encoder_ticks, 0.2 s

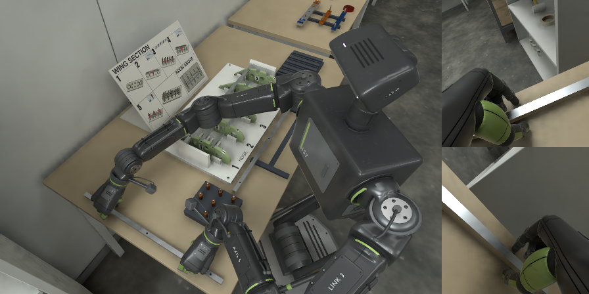R joints 73 16 -74 45 65 -46 -20, 715 -127 -3, 21 -23 -95, 71 70 -1, 16, tips 15 25 124, 15 68 125, 7 43 74, -10 40 66, -21 39 59. L joints 76 30 -97 112 34 -94 136, 497 95 -2, 22 -22 -95, -71 -71 0, 17, tips 15 -25 125, 15 -69 125, 7 -44 74, -10 -40 66, -21 -39 60. Torso joints 378. Base. Camera 470 380 884, -16 -60 -78, -97 25 0
2882,2227,1206,2565,2790,1520,1817,16,15,25,124,15,68,125,7,43,74,-10,40,66,-21,39,59,2909,2387,949,3317,2434,975,3596,17,15,-25,125,15,-69,125,7,-44,74,-10,-40,66,-21,-39,60,378,0,0,2048

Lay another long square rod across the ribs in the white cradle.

2881,2227,1206,2564,2791,1520,1816,15,15,27,124,15,66,125,7,44,74,-10,40,65,-21,39,59,2909,2387,949,3316,2434,975,3596,15,15,-28,125,15,-66,125,7,-44,74,-10,-40,66,-21,-39,60,378,0,0,2048
